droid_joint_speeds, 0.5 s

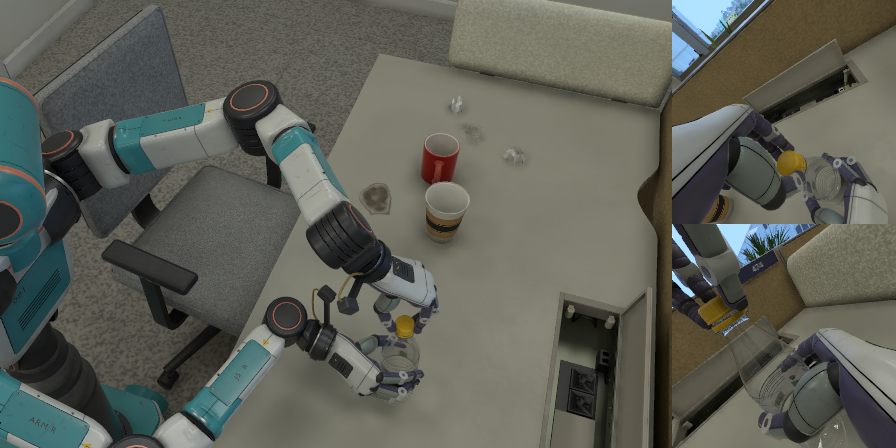R joints 76 7 -78 84 -8 -78 159, 721 111 99, 76 55 -34, 59 -81 0, 50, tips 16 11 123, 22 75 123, 4 77 122, -12 77 120, -28 76 108. L joints 118 26 -96 78 70 -83 72, 705 110 215, 0 -1 -100, -95 -33 0, 23, tips 20 -28 122, 23 -66 123, 6 -65 122, -8 -29 65, -17 -31 56. Torso joints 232. Camera 772 -474 1106, -20 63 -75, 95 31 1

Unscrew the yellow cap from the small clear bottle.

[0.00, 0.00, 0.00, 0.00, 0.00, 0.00, 0.00, 0.63, -0.001, 0.002, 0.000, 0.000, 0.000, 0.000, 0.000, 0.000, 0.000, 0.000, 0.000, 0.000, 0.000, 0.000, 0.000, -0.05, -0.60, -0.07, -0.87, 0.02, -0.82, 1.08, 0.92, -0.003, 0.000, 0.000, 0.000, 0.000, 0.000, -0.001, -0.003, 0.001, 0.000, 0.000, 0.000, 0.000, 0.000, 0.000, 0.000]
